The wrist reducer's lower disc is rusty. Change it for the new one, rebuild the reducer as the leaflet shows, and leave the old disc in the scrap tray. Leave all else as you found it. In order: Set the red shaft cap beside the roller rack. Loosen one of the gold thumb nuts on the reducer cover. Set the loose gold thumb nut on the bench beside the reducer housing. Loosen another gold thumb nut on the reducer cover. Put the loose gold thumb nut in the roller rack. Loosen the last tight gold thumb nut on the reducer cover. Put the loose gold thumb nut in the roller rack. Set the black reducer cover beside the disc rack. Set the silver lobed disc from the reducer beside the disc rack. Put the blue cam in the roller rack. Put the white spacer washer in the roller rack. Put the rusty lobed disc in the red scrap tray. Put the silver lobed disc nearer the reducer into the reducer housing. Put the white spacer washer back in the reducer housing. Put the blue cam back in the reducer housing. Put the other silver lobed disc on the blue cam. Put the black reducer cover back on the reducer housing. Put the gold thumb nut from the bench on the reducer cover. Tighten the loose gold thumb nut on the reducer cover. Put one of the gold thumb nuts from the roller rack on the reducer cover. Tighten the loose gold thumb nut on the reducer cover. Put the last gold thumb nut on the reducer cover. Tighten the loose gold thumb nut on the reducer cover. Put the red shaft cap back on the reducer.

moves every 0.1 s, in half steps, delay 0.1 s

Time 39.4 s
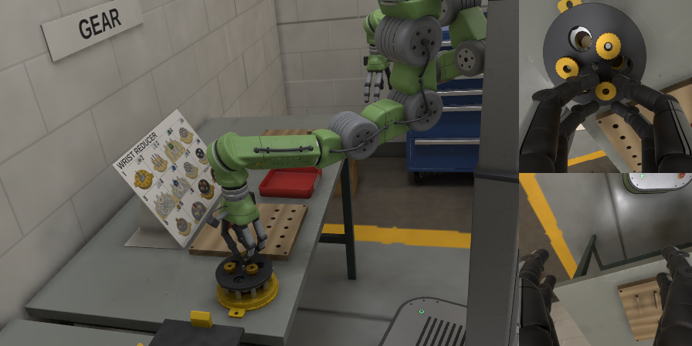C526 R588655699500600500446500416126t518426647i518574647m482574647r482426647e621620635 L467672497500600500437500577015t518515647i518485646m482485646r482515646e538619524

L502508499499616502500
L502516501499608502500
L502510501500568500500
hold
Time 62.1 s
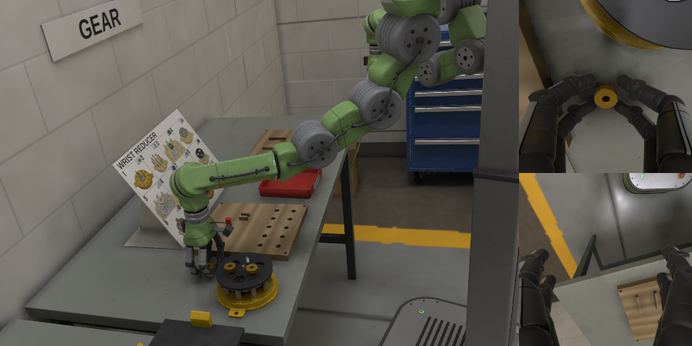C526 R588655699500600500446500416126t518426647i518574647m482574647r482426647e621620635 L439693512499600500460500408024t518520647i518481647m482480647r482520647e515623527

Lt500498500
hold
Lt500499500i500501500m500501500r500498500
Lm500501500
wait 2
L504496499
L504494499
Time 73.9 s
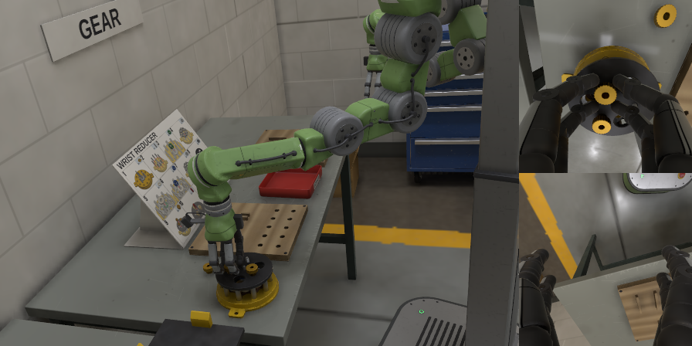C526 R588655699500600500446500416126t518426647i518574647m482574647r482426647e621620635 L457675487500600500519500598015t518515647i518485647m482485647r482515647e528612518

Lt500495500i500505500m500505500r500495500
Lt500495500m500505500r500495500
Lt500495500i500505500m500505500r500495500
Lt500495500i500505500m500505500r500495500
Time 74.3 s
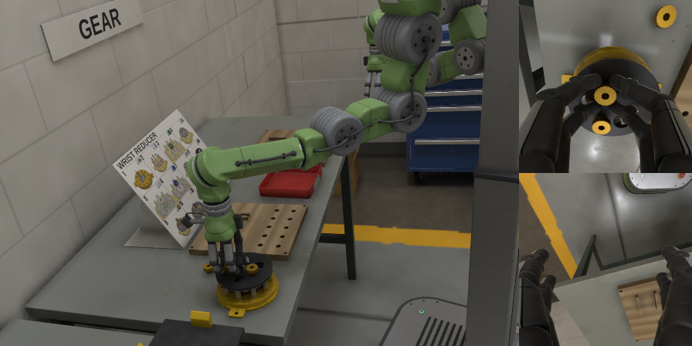C526 R588655699500600500446500416126t518426647i518574647m482574647r482426647e621620635 L457675487500600500519500598006t518511647i518489647m482489647r482511647e528612518

Lt500499500i500505500m500503500r500495500
L504500501499492502500t500497498i500503498m500504498r500497498
L504500501500450500500t500493496i500509495m500510495r500491495
L502500501500408500500t500489495i500515492m500516492r500486492
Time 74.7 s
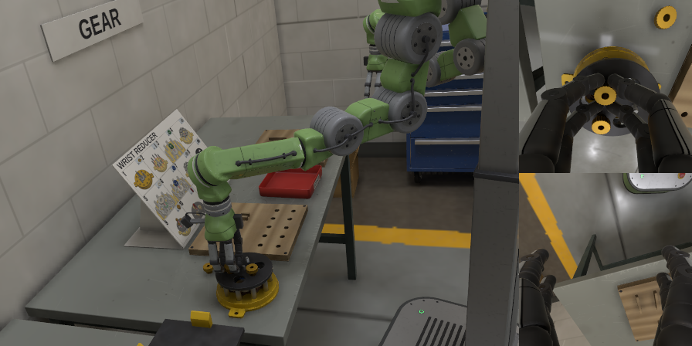C526 R588655699500600500446500416126t518426647i518574647m482574647r482426647e621620635 L457675487499600500511500599002t518509647i518491647m482491647r482508646e528613518

L502498499500388500500t500488495i500516492m500516492r500485493
L504496501500384500500
L502496501500384500500
L502496501500384500500
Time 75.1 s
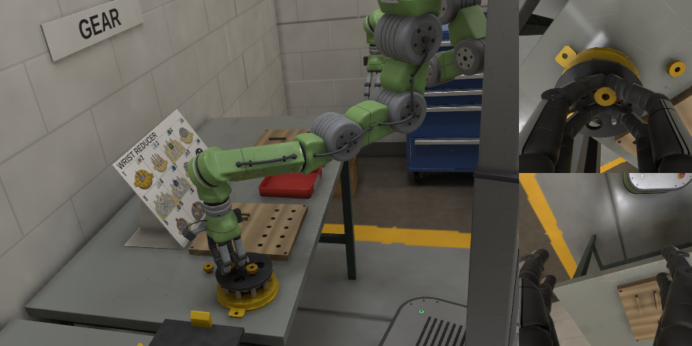C526 R588655699500600500446500416126t518426647i518574647m482574647r482426647e621620635 L457675487500600500433500575000t519506645i518494645m482494645r482506645e528617518

L504496501500384500500
L504496501500384500500
L504496501500384500500
L504496501500384500500
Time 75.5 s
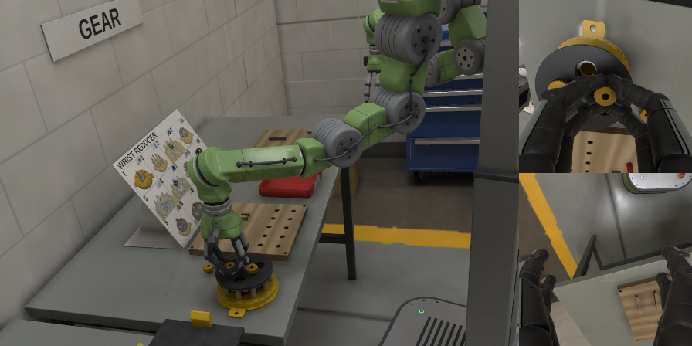C526 R588655699500600500446500416126t518426647i518574647m482574647r482426647e621620635 L457675487500600500400500506000t519506646i518494645m482494645r482506645e528620518

L502496501500384500500
L502496501500384500500
L504496501500384500500
L504496501500384500500
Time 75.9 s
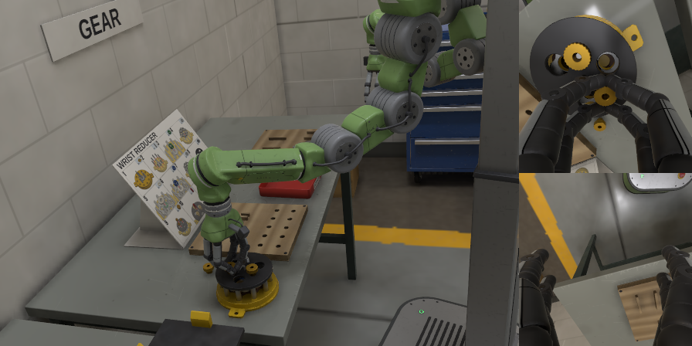C526 R588655699500600500446500416126t518426647i518574647m482574647r482426647e621620635 L457675487500600500441500420000t519506646i518494645m482494645r482506645e527624518

L502496501500384500500
L504496501500384500500
L504496501500384500500
L502496501502384501500
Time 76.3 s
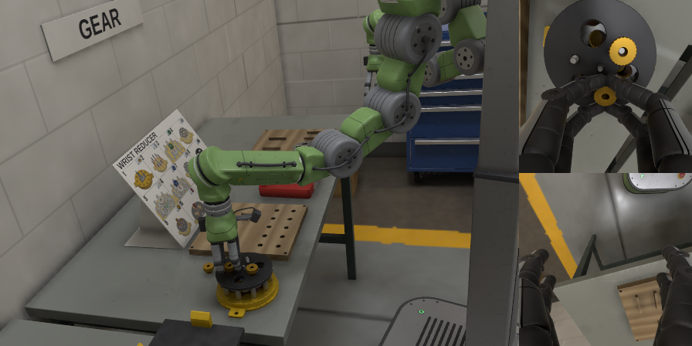C526 R588655699500600500446500416126t518426647i518574647m482574647r482426647e621620635 L457675487500600500525500403000t519506646i518494645m482493645r482506645e527627518

L504496501502384501500
L504496501500384500500
L502496501500384500500
L502496501500384500500m500515493
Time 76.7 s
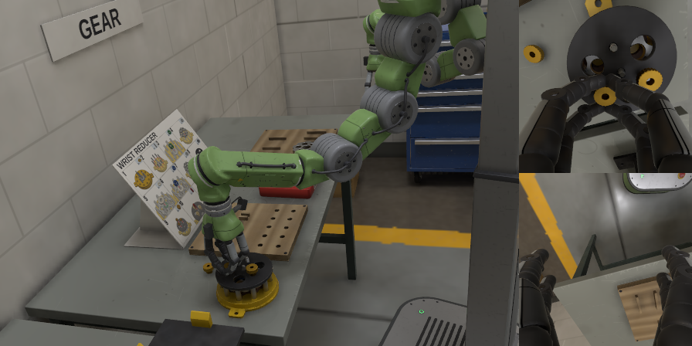C526 R588655699500600500446500416126t518426647i518574647m482574647r482426647e621620635 L457675487500600500591500458000t519506646i518494645m482493645r482506645e526630518

L504496501500384500500
L504496501500384500500
L502496501499384502500
L502496501499394502500
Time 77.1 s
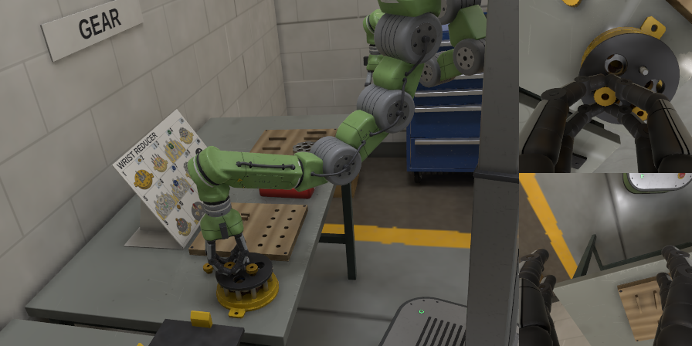C526 R588655699500600500446500416126t518426647i518574647m482574647r482426647e621620635 L457675487500600500590500544000t519506646i518494645m482493646r482506645e526631517

L504496501500434500500
L504496501500476500500
Lt499492497i500512495m500513495r500488495
Lt499494497i500509496m500510495r500491496
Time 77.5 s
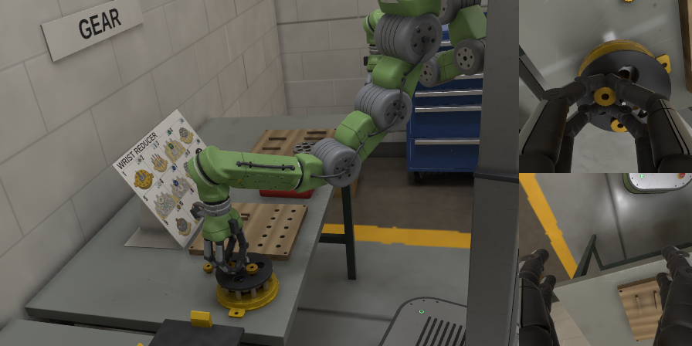C526 R588655699500600500446500416126t518426647i518574647m482574647r482426647e621620635 L457675487500600500564500576000t519506646i518494645m482493646r482506645e526632517

Li500510496
Lm500511495r500490496
hold
L504496501
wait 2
L504494501t500495498i500509496m500510496r500492496
L504492501502508501500t500500499i500502498m500503498r500499498
L504486501500550500500t500507501i500495500m500495500r500506500
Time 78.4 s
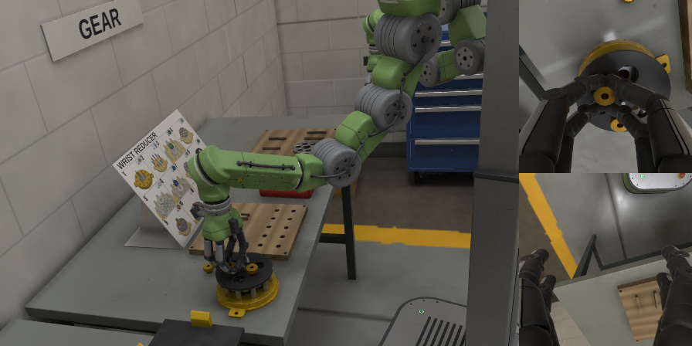C526 R588655699500600500446500416126t518426647i518574647m482574647r482426647e621620635 L457675487500600500567500575000t519506646i518493646m482493646r482506646e526632517

L504478501499594502500t499509501i500492501m500492501r500509501
L504480501499612502500t499509501i500493501m500491501r500509501
L504492501500616500500
L502500501501616498500t500501500i500498500m500498500r500502500
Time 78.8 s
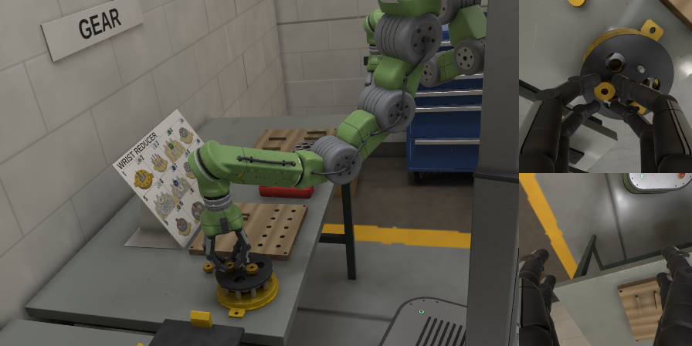C526 R589655699500600500446500416126t518426647i518574647m482574647r482426647e621620635 L458672487499600500600501505015t518516647i518485647m482485647r482515647e526630517

L502500501500616500500
L502500501500618500500r500499500
L502498499500618500500
L504498501500616500500
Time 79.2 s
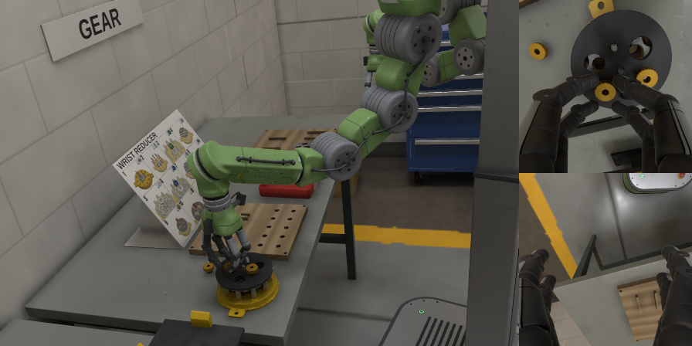C526 R588655699500600500446500416126t518426647i518574647m482574647r482426647e621620635 L458672487500600501566500425015t518515647i518485647m482484647r482515647e526627517

L504498501498616501500
L502498501499616502500
L502498501500616500500
L502498501498616499500
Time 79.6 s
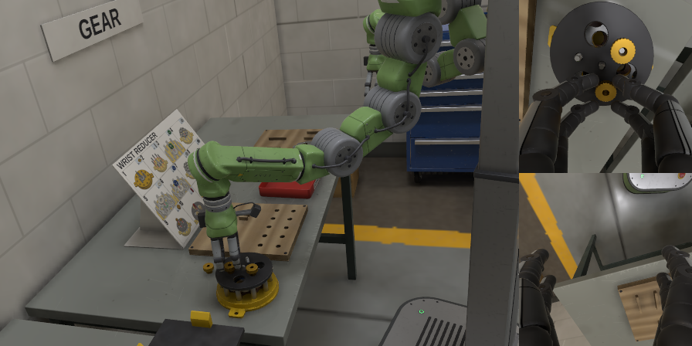C526 R588655699500600500446500416126t518426647i518574647m482574647r482426647e621620635 L458672487499600500495500400015t518515647i518485647m482484647r482515647e527626518

L504498501498616499500
L502496501500616500500
L502496501500616500500
L504498499500616500500
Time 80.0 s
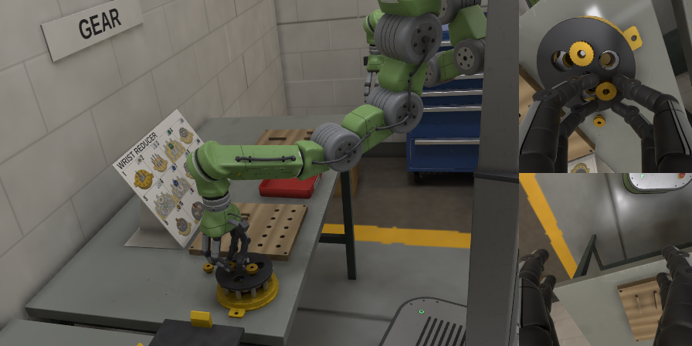C526 R588655699500600500446500416126t518426647i518574647m482574647r482426647e621620635 L457672487500600500413500451015t518515647i518485647m482484647r482515647e527621518

L504498501500616500500
L502498501499616502500
L502498501499618502500
L502498501500618500500
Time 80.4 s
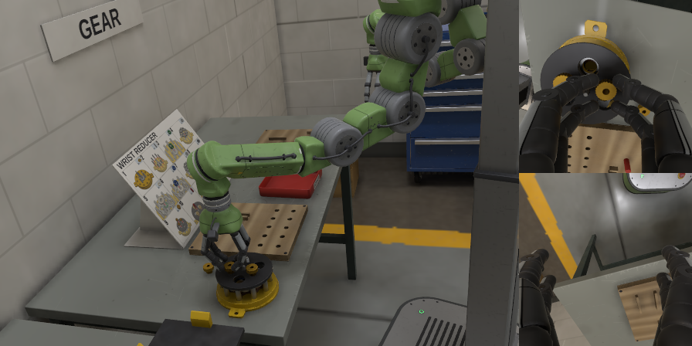C526 R588655699500600500446500416126t518426647i518574647m482574647r482426647e621620635 L458672487500600500403500526015t518515647i518485647m482484647r482515647e528619518

L502498501500616500500
L504498501500616500500
L504500499500616500500
L502508501500616500500
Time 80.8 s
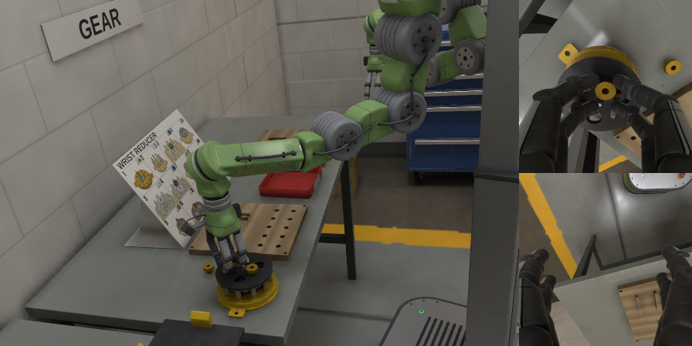C526 R588655699500600500446500416126t518426647i518574647m482574647r482426647e621620635 L458672487500600500460500592015t518515647i518485647m482484647r482515647e528616518

L502514501499608502500
L502510501499568502500
hold
hold
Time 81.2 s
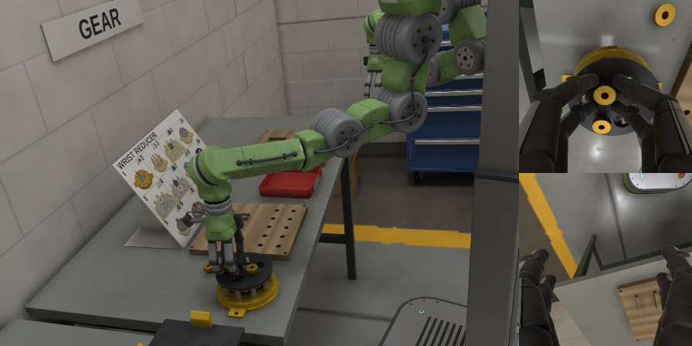C526 R588655699500600500446500416126t518426647i518574647m482574647r482426647e621620635 L457675487500600500522500597015t518515647i518485647m482484647r482515647e528614518

hold
Lt500495500i500505500m500506500r500495500
Le497476497
Lt500495500i500505500m500506500r500495500e497476497
Lt500495500i500505500m500506500r500495500e497480497
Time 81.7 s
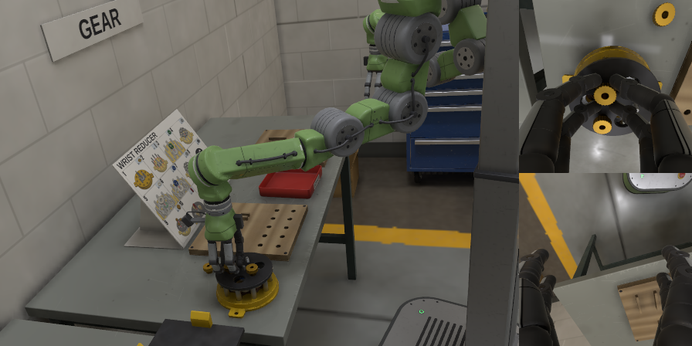C526 R588655699500600500446500416126t518426647i518574647m482574647r482426647e621620635 L457675487500600500522500598007t518511647i518488647m482489647r482511647e528613518

Lt500495500i500506500m500506500r500495500e497482497
L504498499500492500500t500500499i500501500m500501500r500494500
L504498499500450500500t500497498i500505498m500506497r500495498e498492499
L502498501500406500500t500492496i500511495m500512494r500490495
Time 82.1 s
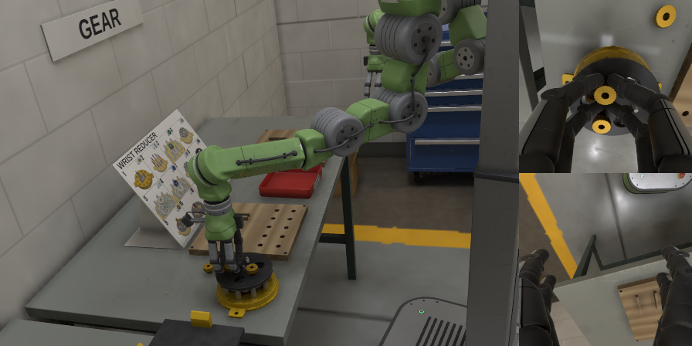C526 R588655699500600500446500416126t518426647i518574647m482574647r482426647e621620635 L458675487500600500506500600004t518510647i518491647m482492647r482507647e528612518

L502498501500388500500t500487495i500516492m500517492r500485492
L504496501502384501500t500488495i500516492m500517492r500485492
L504496499500384500500m500517492
L504496501500384500500r500485492
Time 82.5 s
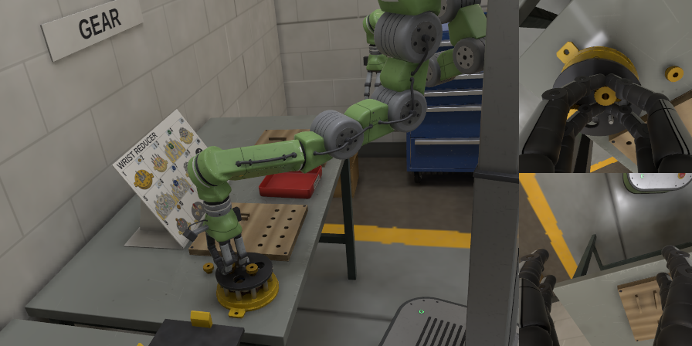C526 R588655698500600500446500416126t518426647i518574647m482574647r482426647e621620635 L457675487500600500427500568000t519506646i518494646m482494646r482506646e528616518

L504496501500384500500
L504496501500382500500
L504496501500382500500
L502496501500384500500
